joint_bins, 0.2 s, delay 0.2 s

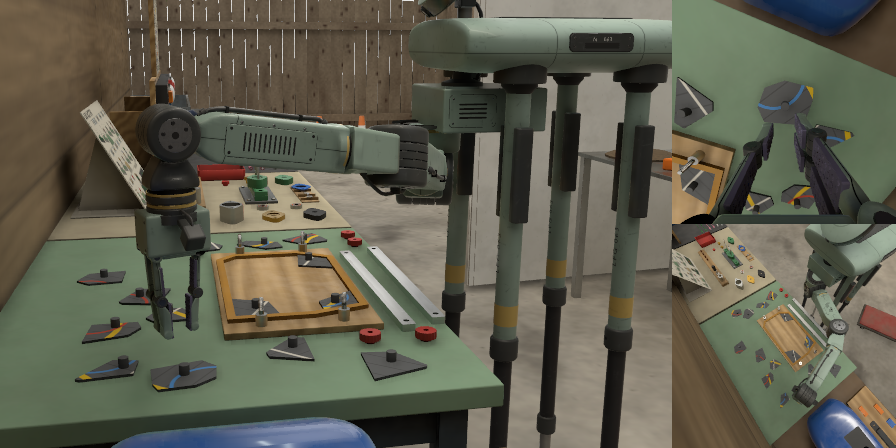R joints -71 104 90 54 -102 -99 86, 705 447 75, -1 -1 -100, 94 34 -1, 26. Torso joints 618. Base. Camera 691 1445 428, -19 -96 -22, -98 20 0

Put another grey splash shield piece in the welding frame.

128 128 128 128 128 128 128 56 128 128 128 128
